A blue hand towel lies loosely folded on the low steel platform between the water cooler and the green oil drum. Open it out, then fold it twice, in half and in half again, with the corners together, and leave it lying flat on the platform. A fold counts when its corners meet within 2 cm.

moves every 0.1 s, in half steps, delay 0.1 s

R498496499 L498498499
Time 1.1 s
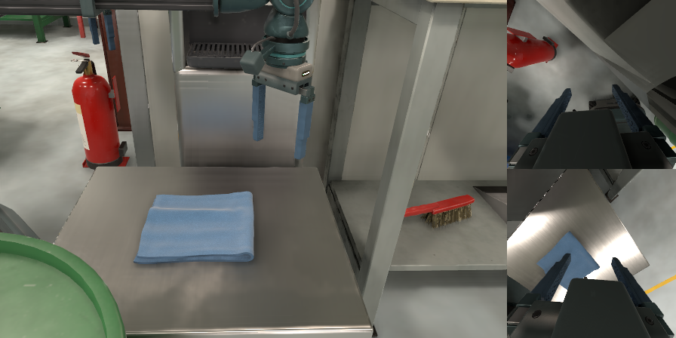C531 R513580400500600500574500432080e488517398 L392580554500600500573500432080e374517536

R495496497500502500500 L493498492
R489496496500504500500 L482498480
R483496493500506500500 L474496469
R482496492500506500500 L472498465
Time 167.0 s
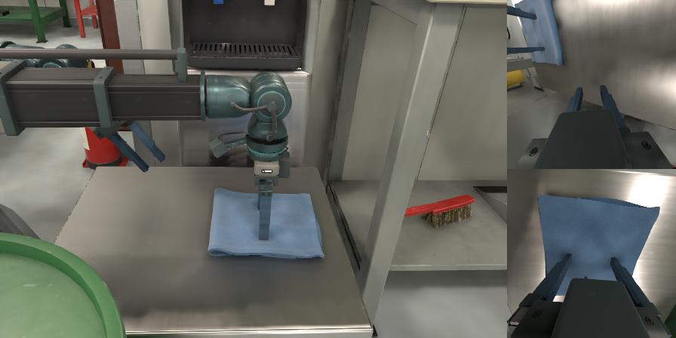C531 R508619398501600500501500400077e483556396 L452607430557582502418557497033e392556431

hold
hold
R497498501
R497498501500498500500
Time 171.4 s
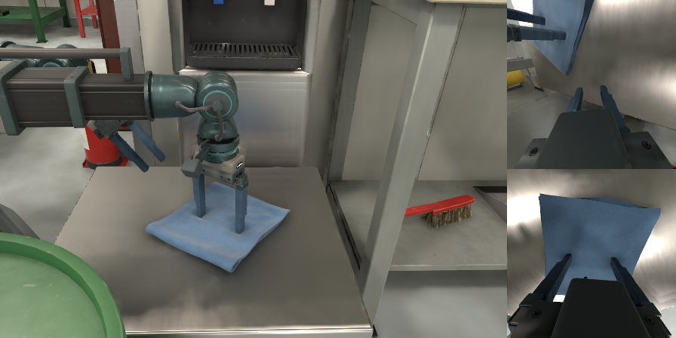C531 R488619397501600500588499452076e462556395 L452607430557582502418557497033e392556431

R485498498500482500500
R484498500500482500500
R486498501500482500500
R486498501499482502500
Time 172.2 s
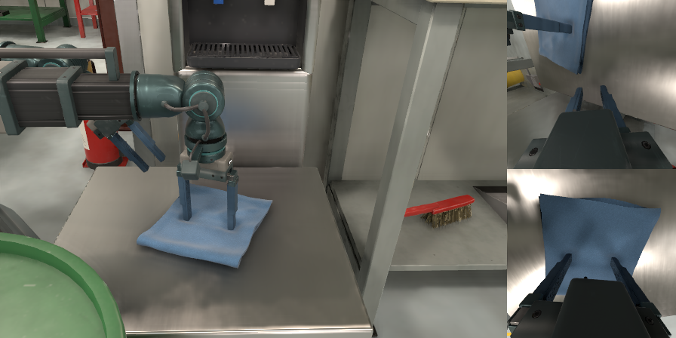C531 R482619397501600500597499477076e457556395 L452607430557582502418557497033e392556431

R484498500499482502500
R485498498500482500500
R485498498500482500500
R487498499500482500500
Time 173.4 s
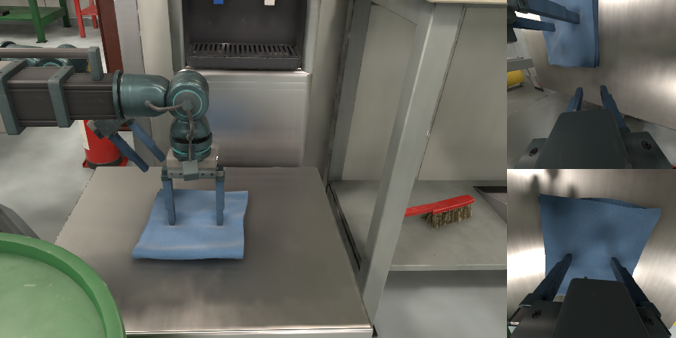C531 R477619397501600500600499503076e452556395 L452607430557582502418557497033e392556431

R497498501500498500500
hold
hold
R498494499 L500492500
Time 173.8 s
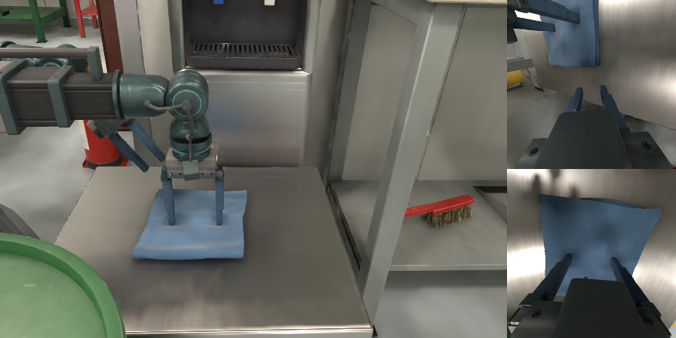C531 R477619397501600500600499504076e452556395 L452607430557582502418557497033e392556431

R498482499e498482499 L500480500e500482500
R498466499e498468499 L500466500e500468500
R497458501e500462500 L500458500e500462500
R497466501e500468500 L498464499e498468499
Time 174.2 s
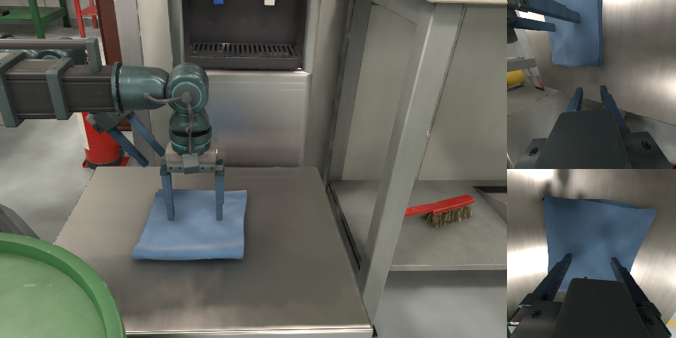C531 R477613397500600500600500504077e452550395 L453601430557582502418557497033e392550431

hold
R500494500
L499498502
hold
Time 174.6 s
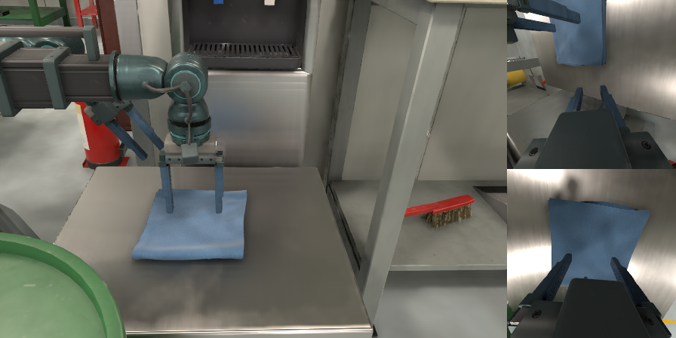C531 R477612397500600500600500504077e452548395 L452600430557582502418557497033e392548431

hold
R494498494500500500460 L501500498499500502503
R490498490500500500460 L503506495499500506500
R485498486500500500460 L504510493499500509500
R483496485 L505510491500500512500
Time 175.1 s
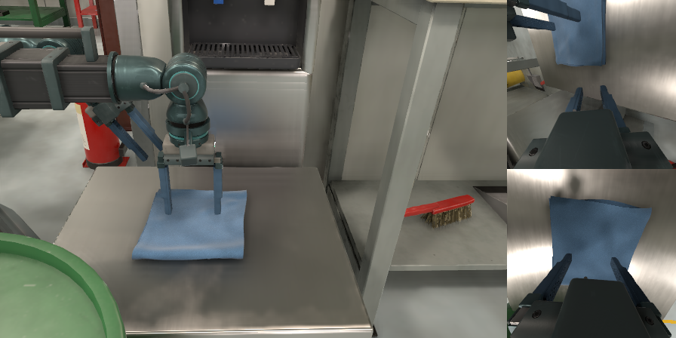C531 R475612395500600500600500504077e450549393 L453602429554584502416554497033e395549431

R481496482 L505510491500500512503
R480496479 L506512490499500513496
R480496479 L504512489498500515500
R479496476500500500464 L505512487500500516500
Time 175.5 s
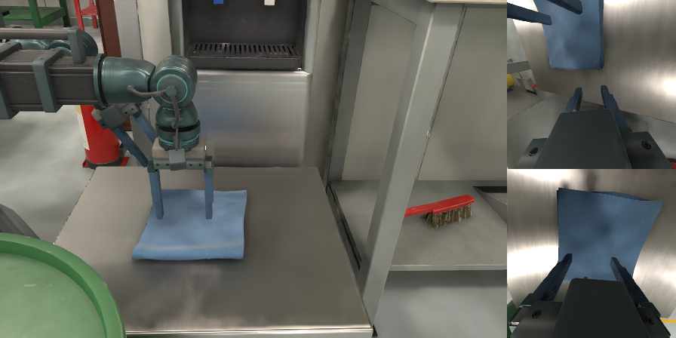C531 R471612391500600500600500504054e446549390 L455605427546589502411546497036e401549429

R478496474 L506512490500500516506
R478496474 L507512488500500516500
R477496475 L507510488499500518500
R477496475 L508510486499500518500
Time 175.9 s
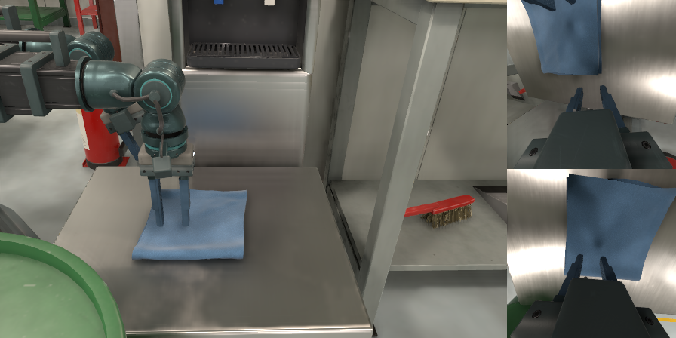C531 R468612386500600501600500504032e442549385 L456607425536593502407536497032e410549427

R479498476 L507510488499500518500
R481498477 L507508488500500516500
R483498478 L507506488500500516500
R483496481 L508504486499500518500
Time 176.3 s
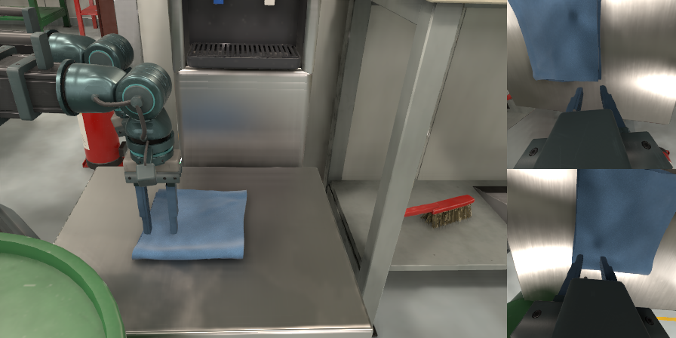C531 R463612381500600501600500504032e438549382 L458610422524597501403524497032e419549425

R486496485 L507504488499500518500
R488496489 L506502490498500515500
R492498493 L504502489499500513500
L504500489499500513500
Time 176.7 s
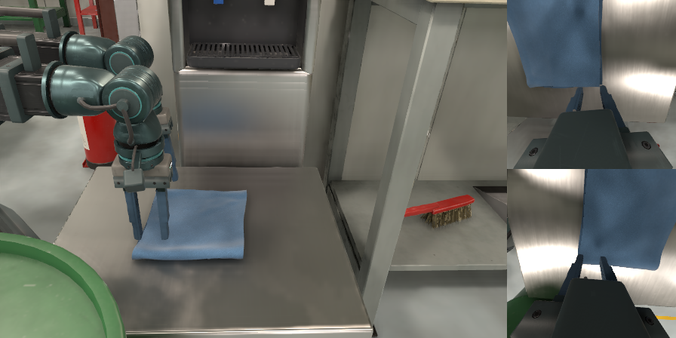C531 R461612378500600500600500504032e436549380 L459611419511599501401511496032e427549423

L506500490499500513500
R500496500 L505498491499500513500
L505498491498500511500
L504496493499500509500
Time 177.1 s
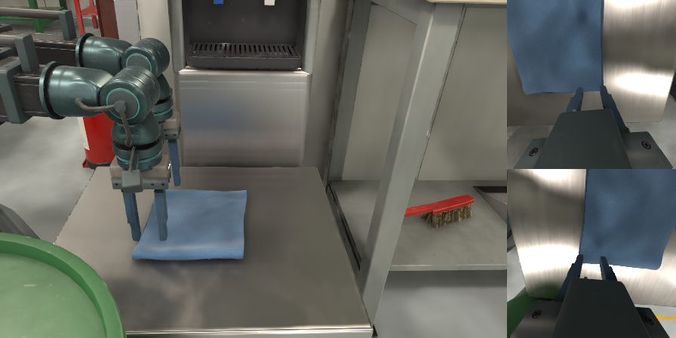C531 R461612378500600500600500504032e436549380 L461611417502600500400502496032e434549421

hold
L498496499
hold
hold
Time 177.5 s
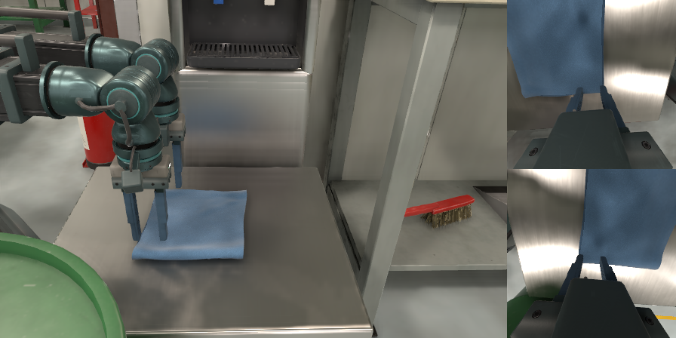C531 R461612378500600500600500504032e436548380 L461611416500600500400500496032e436548420

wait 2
L503498499
L505498499
L504498500
hold
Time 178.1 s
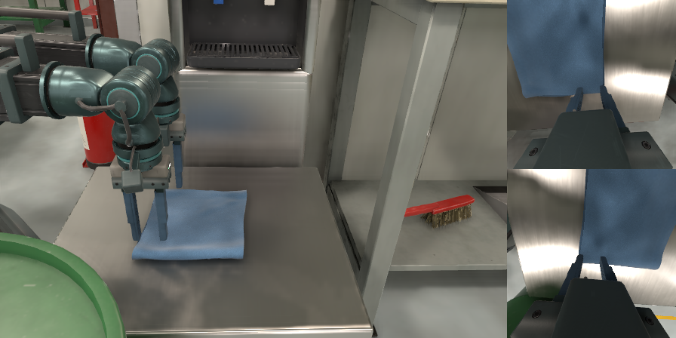C531 R461612378500600500600500504032e436548380 L462611416500600500400500496032e437548420

hold
hold
R498502499 L500502500
R498514499e500518500 L500514500e501518498
R500528500e500532500 L498528499e500532500
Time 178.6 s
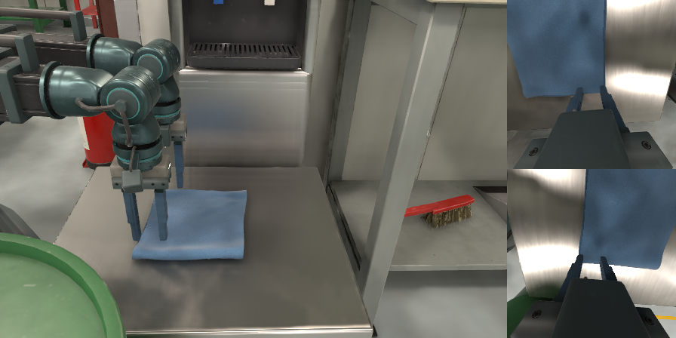C531 R461613378500600500600500504032e436550380 L462613416500600500400500496032e437550420

R499536502e500538500 L497536501e500538500
R499528502e500532500 L497528501e500532500
R498512499e500516500 L500514500e500516500
hold
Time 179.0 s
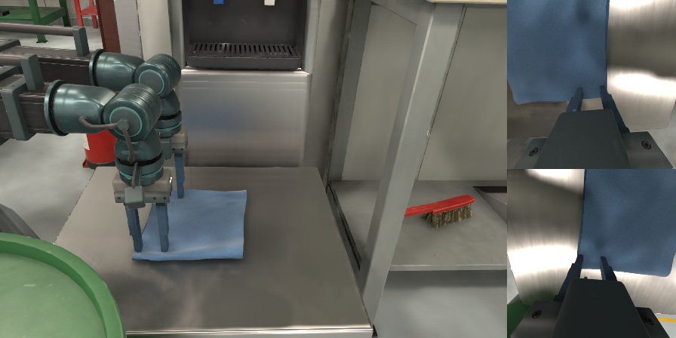C531 R461619378501600500600499504032e436556380 L462618416500600500400500496032e437556420

R500500500 L500500500
hold
hold
R500500500500500500495 L500500500500500500495
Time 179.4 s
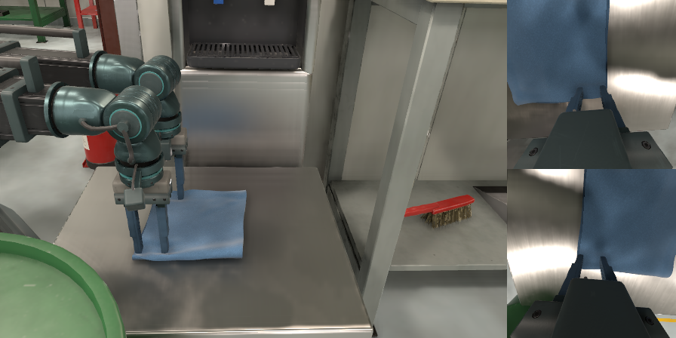C531 R461619378500600500600500504032e436556380 L462618416500600500400500496032e437556420

hold
hold
hold
hold
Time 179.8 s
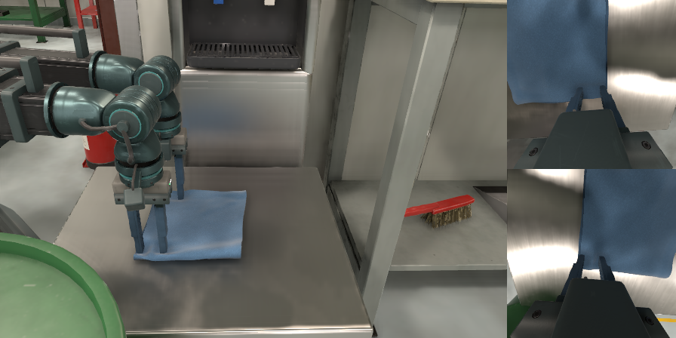C531 R461619378501600501600499504028e436556380 L462618416500600500400500496028e437556420

hold
R500500500500500500495 L500500500500500500495
hold
hold
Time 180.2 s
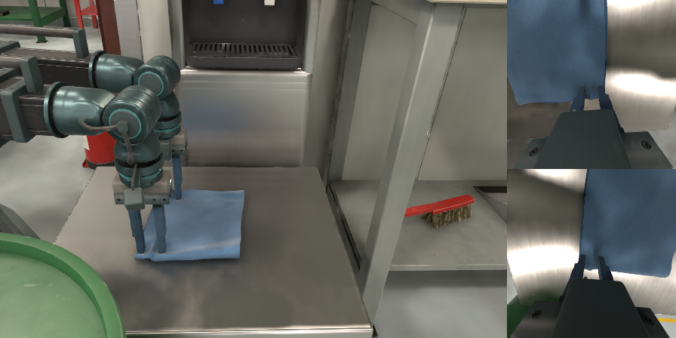C531 R461619378501600501600499504023e436556380 L462618416500600500400500496024e437556420

R500500500
R500500500500500500496 L500500500500500500495
hold
hold
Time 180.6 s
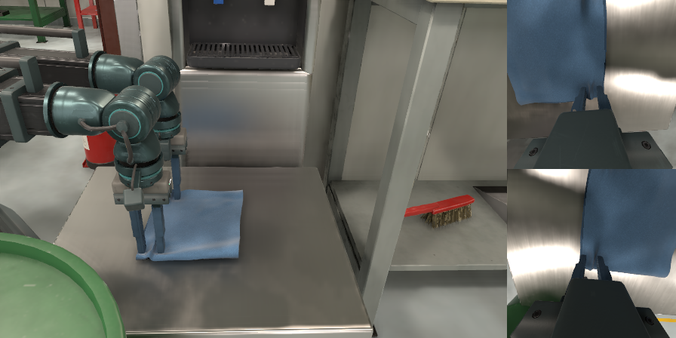C531 R461619378501600501600499504020e436556380 L462618416501600500400501496020e437556420

hold
R500500500500500500495 L502500501499500502495
hold
hold
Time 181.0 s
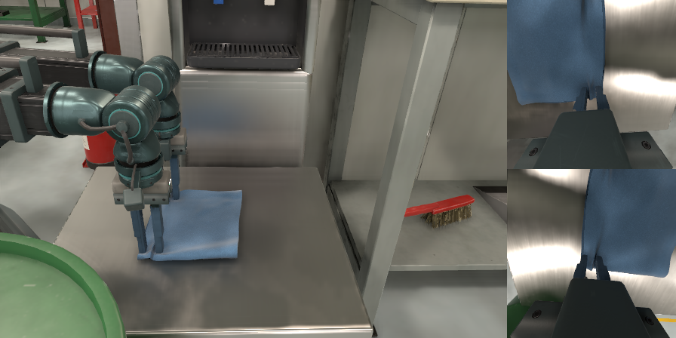C531 R461619378501600501600499504016e436556380 L462618416500600500400500496016e437556420

hold
R500500500500500500495 L500500500500500500495
hold
hold
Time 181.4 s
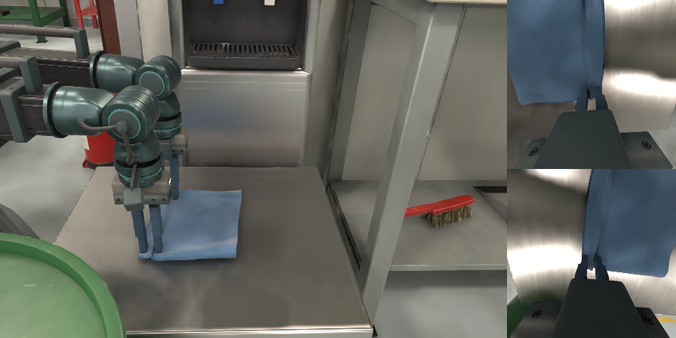C531 R461619378501600501600499504013e436556380 L462618416500600500400500496012e437556420

hold
R500500500499500502496 L499500502500500500496
hold
L502500501
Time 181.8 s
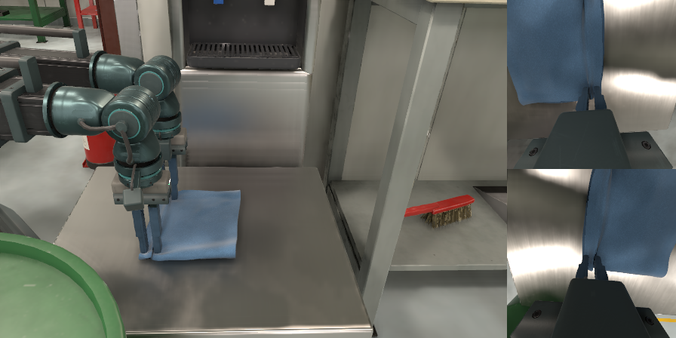C531 R460619378500600500600500504011e436556380 L461618416500600500400500496009e437556420

hold
R500500500500500500497 L502500501500500500497
L502500501500500500505
L502500501500500500506
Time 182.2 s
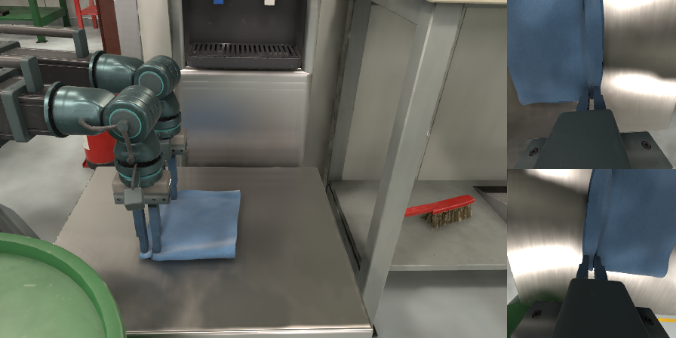C531 R460619378500600500600500504010e436556380 L461618416500600500400500496007e437556420

hold
R503500499500500500497 L502500501500500500505
hold
hold
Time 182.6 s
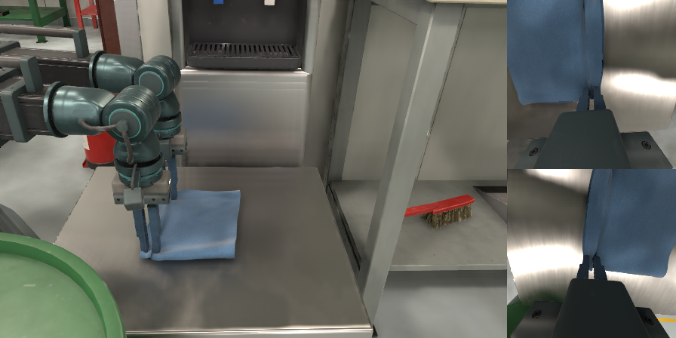C531 R460619378500600500600500504008e436556380 L461618416500600500400500496007e437556420

hold
hold
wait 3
R500496500 L502496501
R500482500e500482500 L502482501e498482499
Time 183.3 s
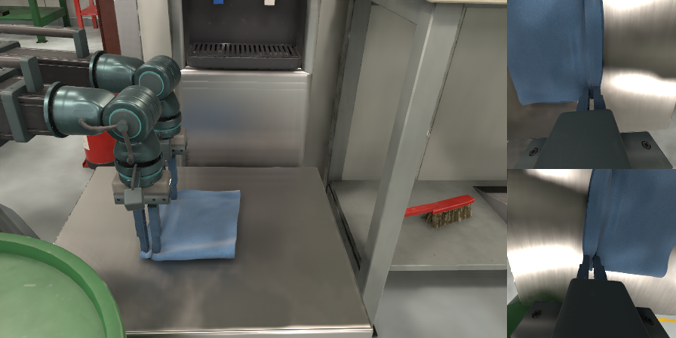C531 R460618378500600500600500504008e436556380 L462618416500600500400500496006e437556420

R502464501e500466500 L501464503501500498505e498466499
R500450500500500500497e501454498 L499450502501500498505e498454499
R498450499e500454500 L499452502500500500505e501454498
R498464499e500468500 L500464500e503468499
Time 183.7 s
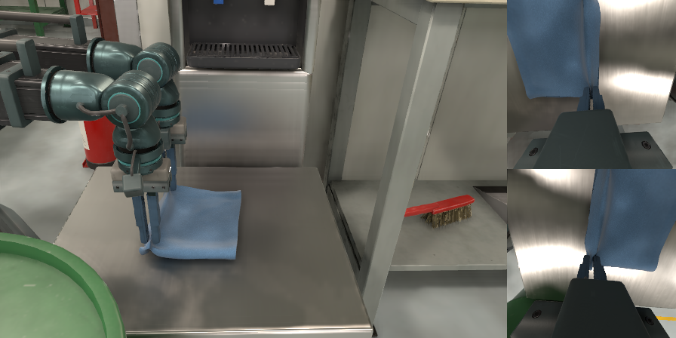C531 R461610378500600500600500504007e436548380 L462610416500600500400500496005e437548420

L499484502500500500505
hold
hold
hold
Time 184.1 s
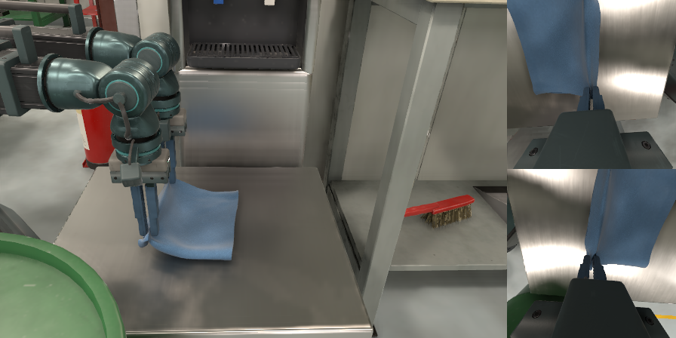C531 R461609378500600500600500504007e436546380 L462609416500600500400500497004e437546420

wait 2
R500494500 L500494500
R500484500e500488500 L500484500e501488498
R498470499e500474500 L498470499e501474498
R498462499e500466500 L497462501e500466500
R498468499e500472500 L497468501e500472500
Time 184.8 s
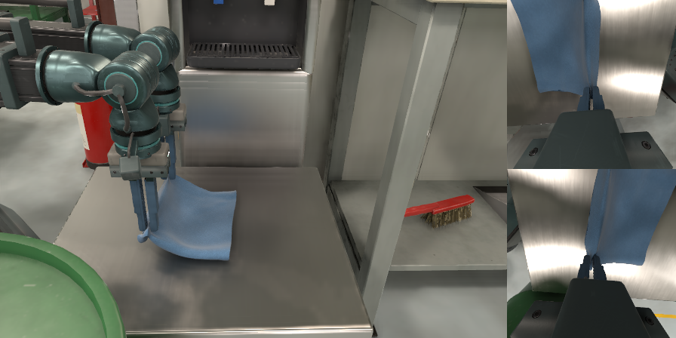C531 R461604378500600500600500504007e436541380 L462603416500600500400500497004e437541420

R499482502
L500494500
hold
hold
